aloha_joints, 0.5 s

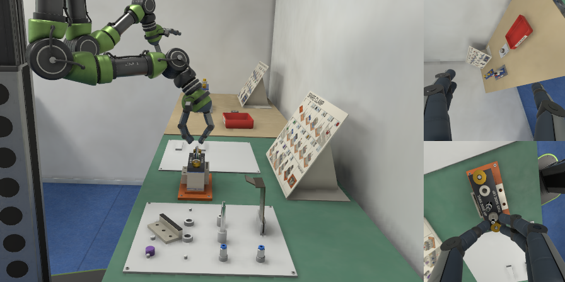R joints -14 -13 106 -28 -63 -134, 433 -179 952, 0 0 -100, -90 44 0, 16, tips 0 -17 146, 12 16 146, -12 16 146. L joints 35 -4 130 0 -106 0, 469 491 1189, 71 50 -50, -41 -28 -87, 126, tips 0 75 145, 12 -74 147, -12 -74 147. Torso joints 825. Base. Camera 160 -1295 1282, 27 92 -28, 96 -27 4
[0.607, -0.064, 2.264, -0.002, -1.845, 0.002, 1.00, 0.000, 0.075, 0.145, 0.012, -0.074, 0.147, -0.012, -0.074, 0.147, -0.251, -0.227, 1.855, -0.488, -1.108, -2.332, 0.12, 0.000, -0.017, 0.146, 0.012, 0.016, 0.146, -0.012, 0.016, 0.146, 0.825, 0.000, 0.000, 0.000]

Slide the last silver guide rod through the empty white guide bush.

[0.606, -0.064, 2.264, -0.002, -1.845, 0.002, 1.00, 0.000, 0.075, 0.145, 0.012, -0.074, 0.147, -0.012, -0.074, 0.147, -0.036, -0.244, 1.909, -0.417, -1.101, -2.463, 0.19, 0.000, -0.021, 0.145, 0.012, 0.020, 0.146, -0.012, 0.020, 0.146, 0.825, 0.000, 0.000, 0.000]
